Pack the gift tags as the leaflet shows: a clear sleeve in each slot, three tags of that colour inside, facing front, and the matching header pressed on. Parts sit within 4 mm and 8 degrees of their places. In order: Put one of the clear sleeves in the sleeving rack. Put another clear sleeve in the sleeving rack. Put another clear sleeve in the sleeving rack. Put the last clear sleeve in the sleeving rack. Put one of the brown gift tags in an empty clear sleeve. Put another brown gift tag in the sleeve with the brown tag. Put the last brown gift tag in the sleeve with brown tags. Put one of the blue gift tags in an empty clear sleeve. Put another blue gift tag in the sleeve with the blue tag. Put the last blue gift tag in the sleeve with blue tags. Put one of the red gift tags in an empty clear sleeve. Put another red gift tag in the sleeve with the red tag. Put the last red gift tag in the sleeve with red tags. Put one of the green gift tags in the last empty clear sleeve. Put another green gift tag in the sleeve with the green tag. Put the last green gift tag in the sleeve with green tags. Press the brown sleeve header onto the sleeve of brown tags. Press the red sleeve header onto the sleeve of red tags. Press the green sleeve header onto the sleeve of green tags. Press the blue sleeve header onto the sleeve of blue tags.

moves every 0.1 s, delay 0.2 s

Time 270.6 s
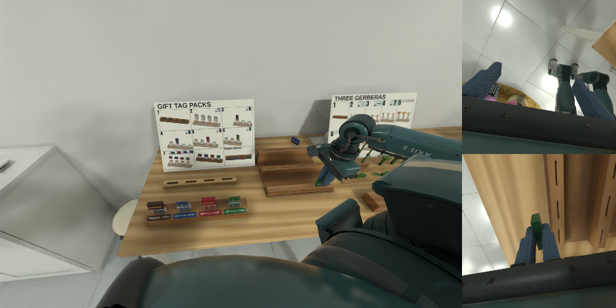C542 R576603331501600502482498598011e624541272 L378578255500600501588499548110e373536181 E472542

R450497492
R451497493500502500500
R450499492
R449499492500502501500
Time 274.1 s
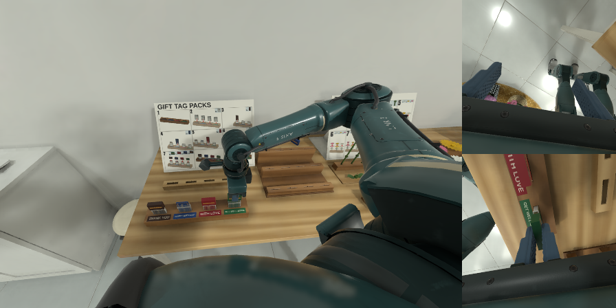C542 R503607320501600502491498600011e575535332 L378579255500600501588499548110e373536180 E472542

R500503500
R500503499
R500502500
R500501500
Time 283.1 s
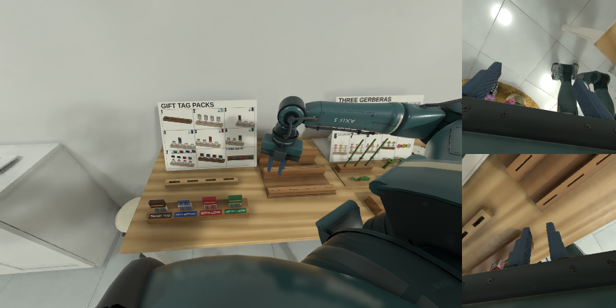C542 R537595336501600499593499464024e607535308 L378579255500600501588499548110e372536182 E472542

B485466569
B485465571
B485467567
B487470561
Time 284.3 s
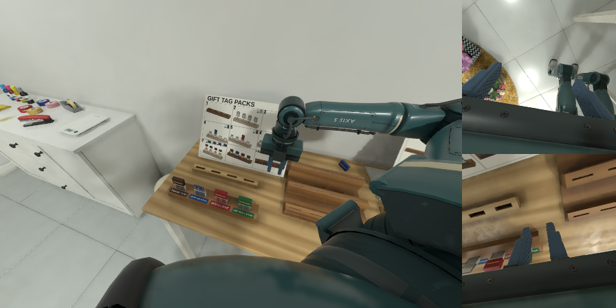C542 R537595336501600499593499464024e607535310 L378579255500600501588499548110e373536180 E472542

R511501504500508500500
R521503508500516500500
R527504509500520500500
R527504509500521500500
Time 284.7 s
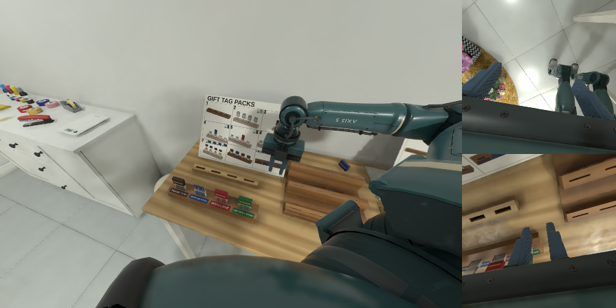C542 R540595337501600499590499457024e608535309 L378579255500600501588499548110e373536180 E472542

R526503509500520500500
R526503509500520500500
R526504509500520500500
R526505510500520500500
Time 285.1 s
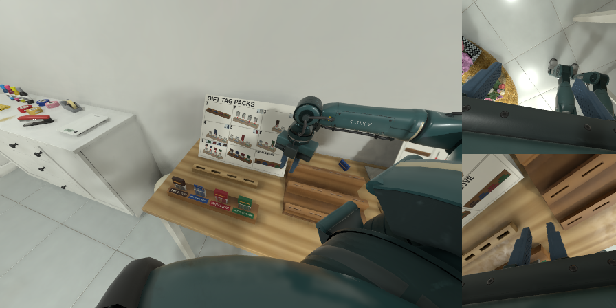C542 R551596340500600498574499433024e613536301 L378579255500600501588499548110e373536181 E472542

R526505510500520499500
R525504510500520499500
R525503509500520500500
R525503509500520500500
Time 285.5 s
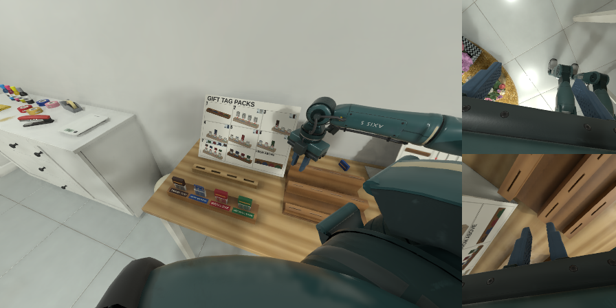C542 R562598344500600498551498414024e616537295 L378579255500600501588499548110e373536180 E472542

R525503509500520500500
R525503509500520500500
R525504509500520500500
R525504509500520499500
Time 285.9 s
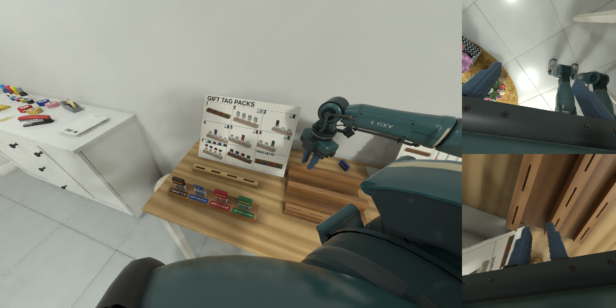C542 R572600348499600498524498403024e618537291 L378579255500600501588499548110e373536180 E472542

R525504509500520499500e501504494
R525503509500520500500
R526503510500520500500
R526504510500520500500
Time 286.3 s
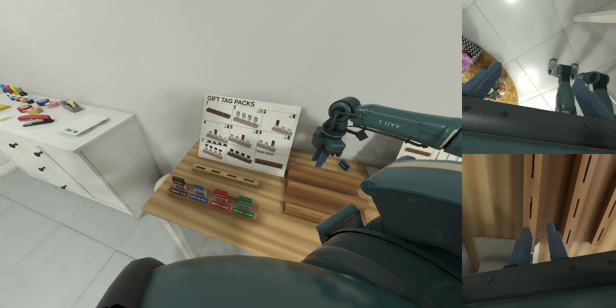C542 R581601352499600498498498400024e620537289 L378579255500600501588499548110e373536180 E472542

R525504509500520500500
R525504509500520500500
R526504509501519499500
R526504508501519499500
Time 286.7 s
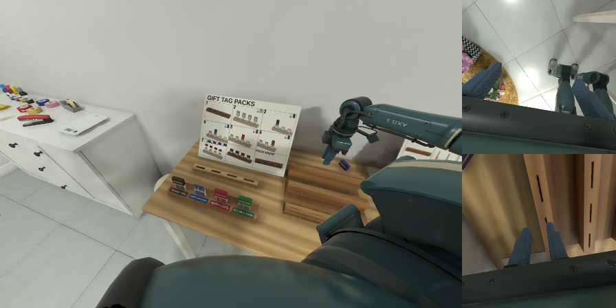C542 R593602356498600498465498406024e620537288 L378578255500600501588499548110e373536181 E472542

R526503508500520500500
R525503509500520500500
R525504510500520500500
R525504509500520500500
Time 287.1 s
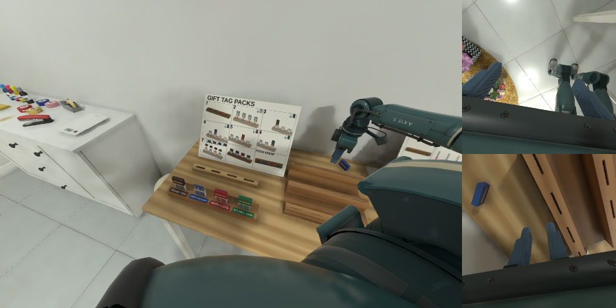C542 R604604360498600499440498420024e620537288 L378578255500600501588499548110e373536181 E472542

R526504509500520500500
R526505509500520499500
R524508510500519499500
R521511511500518500500
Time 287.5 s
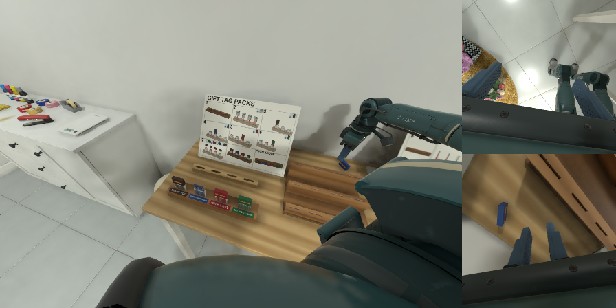C542 R613605364497600500421498438024e619537290 L378578255500600501588499548110e373536181 E472542

R521513511500518500500
R522513512500518500500
R522514512500518499500
R520514512501516499500e486501521
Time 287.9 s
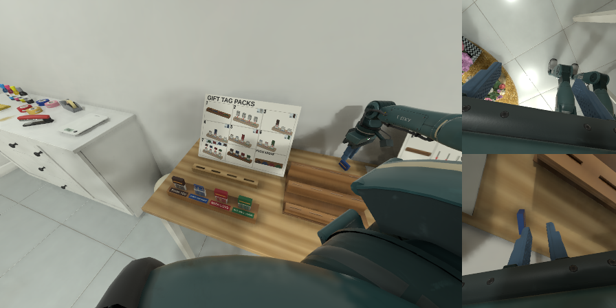C542 R624610369497600500406498465024e616537296 L378578255500600501588499548110e373536181 E472542

R513515508501510499500e489501517
R506515503e493502511
R502510501
R501503500500500500500
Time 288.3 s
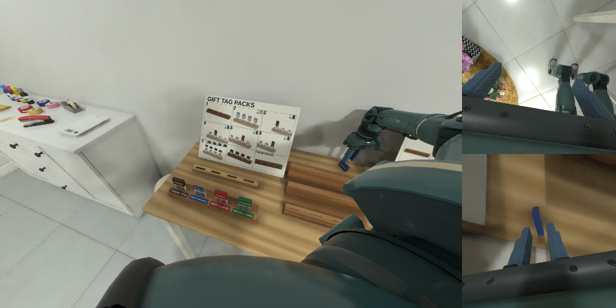C542 R631618373498600501401498484024e611539305 L378579255500600501588500548110e373536180 E472542

hold
R500500500
hold
R500501500
R500506500
R500511500
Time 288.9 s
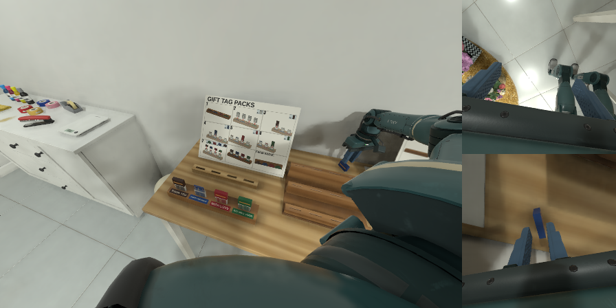C542 R631619373498600501401498484024e610540306 L378579255500600501588499548110e373536180 E472542

R500513501
R500512501
R499512500
R499512499
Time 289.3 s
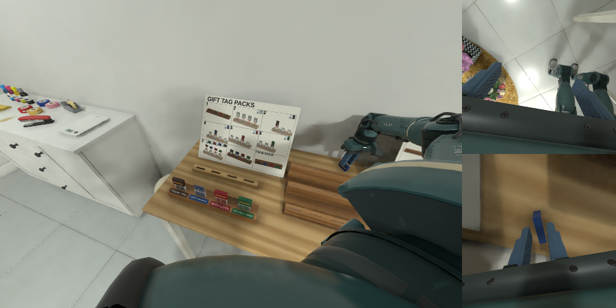C542 R631624373498600501401498484024e608541307 L378579255500600501588499548110e373536180 E472542

R499508500
hold
hold
hold
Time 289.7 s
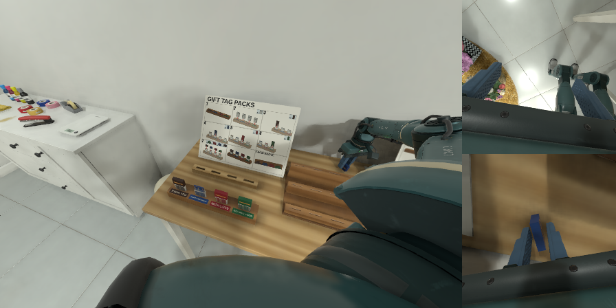C542 R631628373498600501401498484024e607543309 L378579255500600501588499548110e373536180 E472542

R501500500500500500476
hold
hold
hold
hold
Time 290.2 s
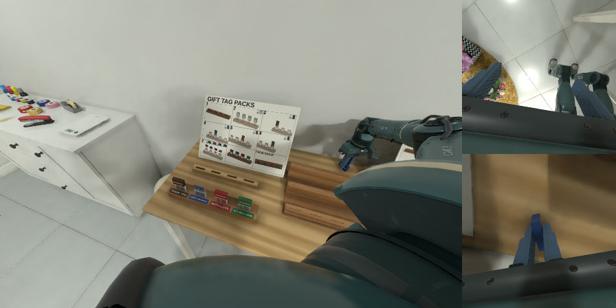C542 R631628373498600501401498484014e607543309 L378579255500600501588499548110e373536180 E472542

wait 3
R500487500
R499474500500498500500
R495470497500492500500
R490473494500485500500
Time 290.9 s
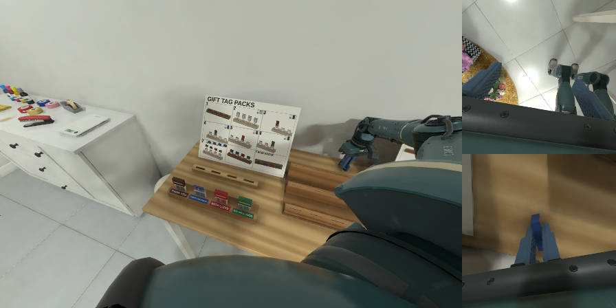C542 R631626373498600500401498484011e607542308 L378579255500600501588499548110e373536180 E472542

R487477492500481500500
R484479491500480501500
R482481490500480501500
R480483490500480500500
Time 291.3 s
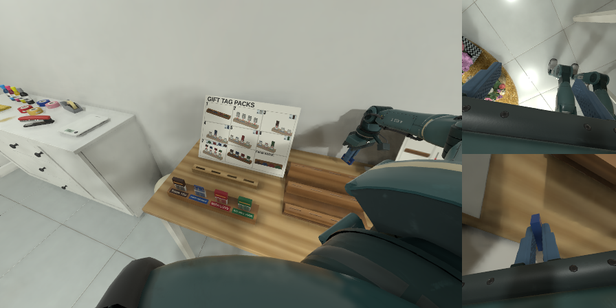C542 R628614371499600501406499466011e613538301 L378579255500600501588499548110e373536180 E472542

R478485489499480500500
R477487488499480500500
R476490488500480500500
R476493488500481500500
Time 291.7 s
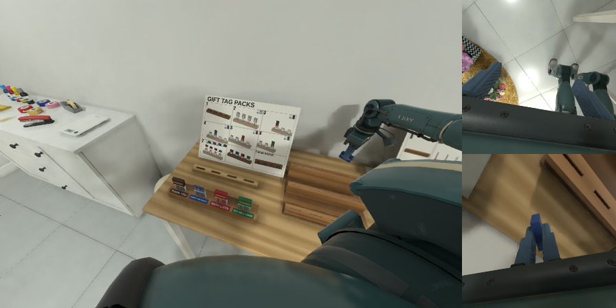C542 R619607366498600500420499440011e618536293 L378579255500600501588499548110e373536180 E472542

R476496488499481501500
R476496488499481501500
R475496488500480500500e503502492
R476496488500480500500e503502493
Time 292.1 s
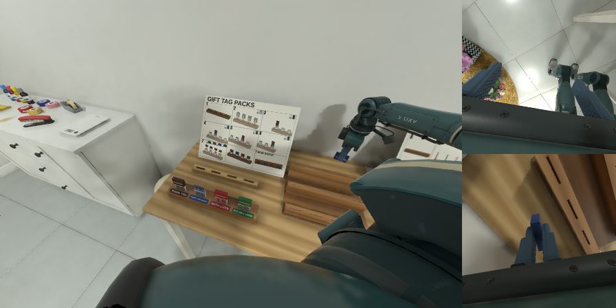C542 R609604361499600499441499420011e620536288 L378579255500600501588499548110e373536180 E472542

R476497489500481500500e502501495
R476497488500481501500e502500496
R475498487500480501500e501500496
R476497487500480500500e501500497
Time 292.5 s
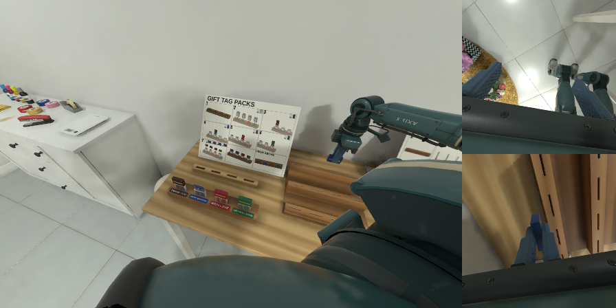C542 R599601356499600499466499406011e621535285 L378579255500600501588499548110e373536180 E472542

R475497488499480500500e500500499
R475497488499481500500e500500501
R474498488500481500500e500500501
R474499488500480500500e499500502
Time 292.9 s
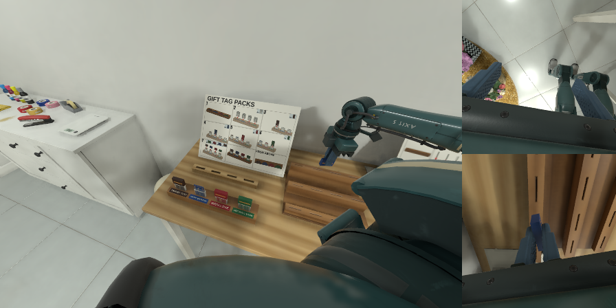C542 R589600351499600499495499400011e621535284 L378579255500600501588499548110e373536181 E472542

R474499487500480501500e499501503
R475498487500480501500
R475498488500481500500
R474499489499481500500
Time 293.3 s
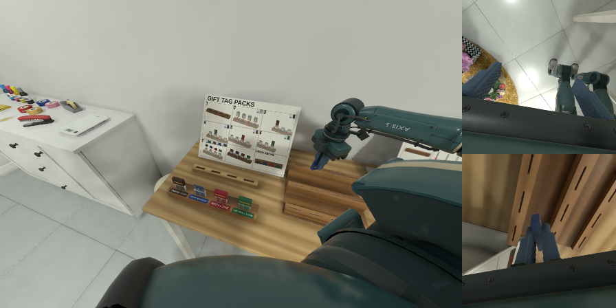C542 R578599345500600498523499403011e621536285 L378579255500600501588499548110e373536180 E472542

R473500490499480500500
R474500491500480500500
R474499491500481500500
R475499491500482501500
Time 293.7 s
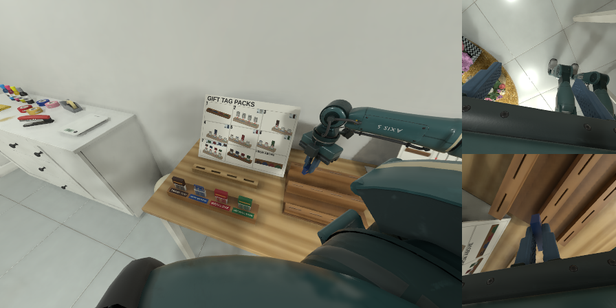C542 R568599341500600498550498414011e620535288 L378579255500600501588499548110e373536181 E472542

R484500495500488501500
hold
hold
hold
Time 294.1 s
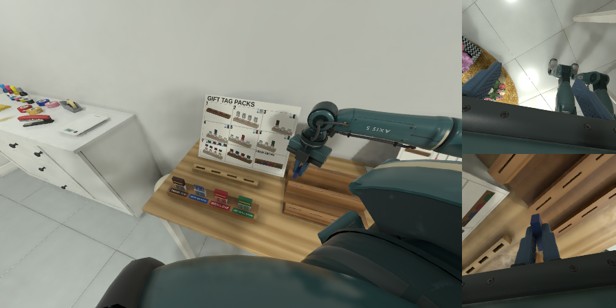C542 R559599337500600498570499428011e618536293 L378579255500600501588499548110e373536181 E472542

R489499497500492500500
R478499494500484500500
R473498492500480499500
R474498492500481500500
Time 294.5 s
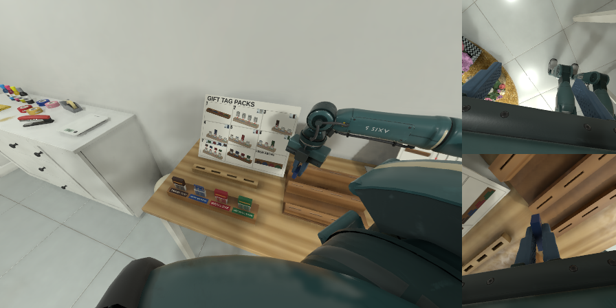C542 R557599337500600498573499432011e617536294 L378579255500600501588499548110e373536181 E472542

R474499493500481500500
R473500493500480500500e486498521
R472500494500480500500e484498522
R472501494500480501500e483498522
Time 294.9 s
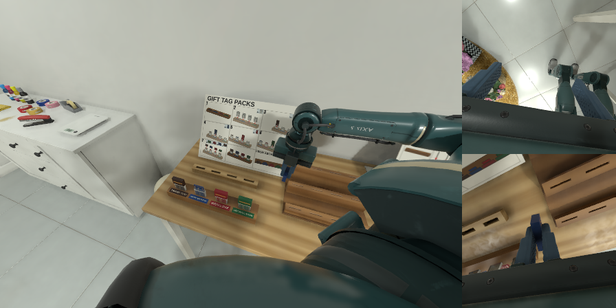C542 R546598334501600498589498455011e613537302 L378579255500600501588499548110e373536181 E472542

R472502493500481501500e482501522
R473501493500481500500e481500521
R473500494500481500500
R472500495500480500500
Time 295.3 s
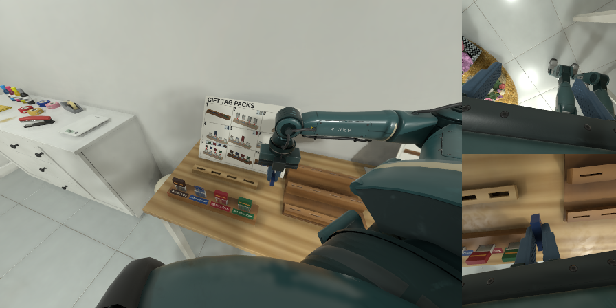C542 R534600332501600499598499483011e605537311 L378580255500600501588499548110e373536180 E472542

R472500496500480500500
R472500497500481500500
R472500497500481501500
R472500496500480501500
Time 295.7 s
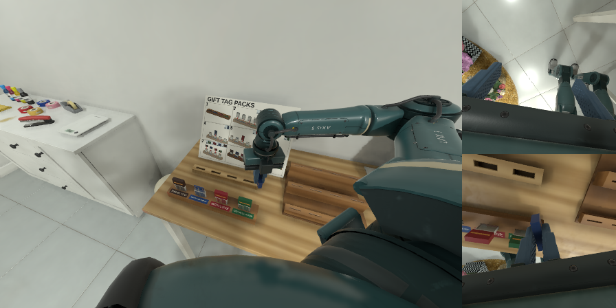C542 R523599330502600499599498512011e596537320 L378580255500600501588499548110e373536180 E472542

R473500496500480500500
R472500497500480500500e473498515
R472500499500480501500e472495514
R472499500500481501500e472497511
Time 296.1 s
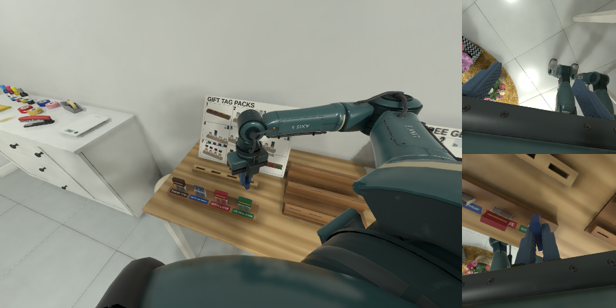C542 R511600328502600500592498539011e585538328 L378580255500600501588499548110e373536180 E472542

R472499501500481500500
R472500501500481500500
R472501501500480500500
R472501501500480501500
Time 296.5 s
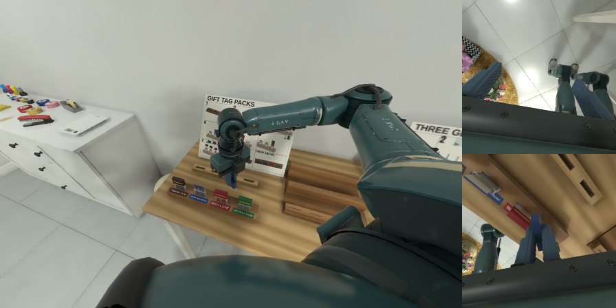C542 R500598328502600500579499561011e573536333 L378579255500600501588499548110e373536180 E472542

R471501502501480501500
R471501503501481500500
R471501504500481500500
R473502504500482500500
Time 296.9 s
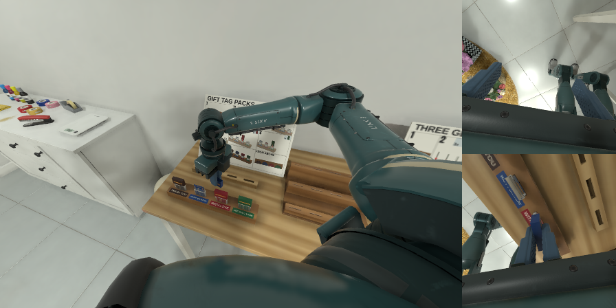C542 R488599329501600500558499581011e561537336 L378579255500600501588499548110e373536180 E472542

R480505503500489501500
R486508503
R489510504500499500500
R490509503
